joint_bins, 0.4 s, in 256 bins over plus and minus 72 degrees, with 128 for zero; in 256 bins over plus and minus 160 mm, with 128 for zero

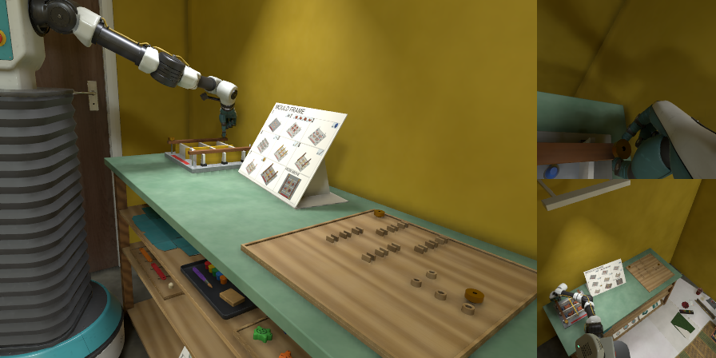R joints 8 64 58 83 -50 -33, 386 -692 877, 0 1 -100, 100 -7 0, 13, tips 15 26 125, 15 66 126, 7 44 75, -10 40 66, -21 39 60. Torso joints 395. Base. Camera -1259 -631 1126, 95 -16 -27, -15 -99 5

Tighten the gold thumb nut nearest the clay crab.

108 129 149 87 141 207 0 130 149 120 133 103 118 128 128 126 128 128 126 128 128 126 128 128 128 128
